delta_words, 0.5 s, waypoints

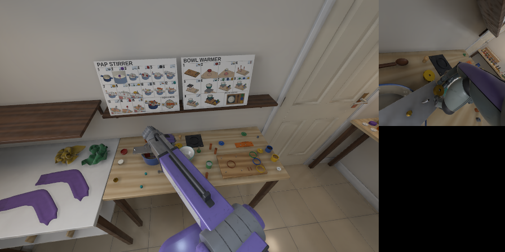R -138 782 633, 0 100 0, 82 0 58, 25, tips 15 27 121, 24 69 123, 6 67 122, -7 29 64, -18 30 56. Base. Camera 892, 0 69 73, 100 0 0

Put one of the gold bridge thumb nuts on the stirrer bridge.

R near 1 ccw 54 close 3t500502500i500499500m500500500r500500499l501500500 B500500500
